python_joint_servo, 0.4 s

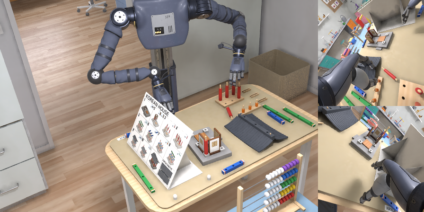R joints 32 35 -89 123 -3 -78 75, 333 -45 102, 0 0 -100, 96 29 0, 96, tips 15 -12 123, 21 106 124, 4 106 125, -13 107 122, -28 104 102. L joints -49 48 28 136 58 -54 -9, 310 335 206, 1 0 -100, -90 44 -1, 33, tips 15 -23 124, 24 -71 125, 6 -71 125, -10 -40 66, -21 -39 59. Torso joints 821. Base. Camera 2047 -252 1263, -83 8 -55, 15 98 -9
right.servo_j([0.552, 0.614, -1.556, 2.148, -0.061, -1.357, 1.318])
right.gripper.move(0.096)
right.move_thumb(0.015, -0.012, 0.123)
right.move_index(0.021, 0.106, 0.124)
right.move_middle(0.004, 0.106, 0.125)
right.move_ring(-0.013, 0.107, 0.122)
right.move_little(-0.028, 0.104, 0.102)
left.servo_j([-0.852, 0.844, 0.494, 2.370, 1.012, -0.938, -0.164])
left.gripper.move(0.033)
left.move_thumb(0.015, -0.023, 0.124)
left.move_index(0.024, -0.071, 0.125)
left.move_middle(0.006, -0.071, 0.125)
left.move_ring(-0.010, -0.040, 0.066)
left.move_little(-0.021, -0.039, 0.059)
torso.move(0.821)
base.move(0.000, 0.000, 0.000)

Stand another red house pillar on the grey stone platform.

right.servo_j([0.551, 0.613, -1.557, 2.144, -0.062, -1.355, 1.318])
left.servo_j([-0.967, 0.495, 0.755, 2.347, 1.217, -1.077, -0.609])
left.move_ring(-0.010, -0.041, 0.066)
left.move_little(-0.021, -0.039, 0.060)
torso.move(0.822)
